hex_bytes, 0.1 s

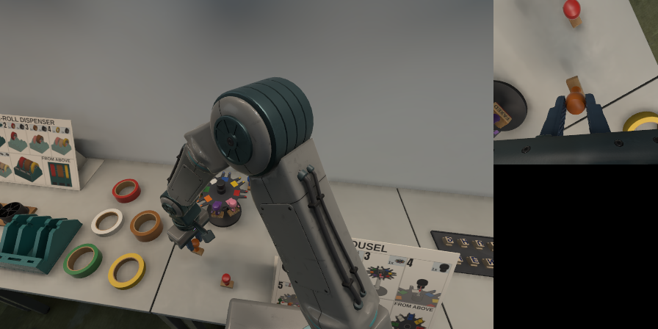R -158 678 336, 0 100 0, -59 0 -80, 25. Base. Camera 814, 0 71 70, 100 0 0

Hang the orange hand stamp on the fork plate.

7087687B48097E69A9DBC800800800
